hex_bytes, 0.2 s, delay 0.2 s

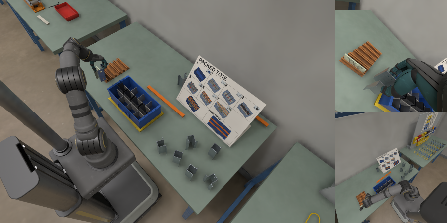R -376 848 805, -11 99 -8, 80 14 58, 29, tips 13 18 104, 17 59 105, 4 60 105. Base. Camera 1031, 0 85 52, 100 0 0

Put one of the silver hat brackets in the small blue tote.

7918717DB7FF83596ED21800800800800800800800800800800800800
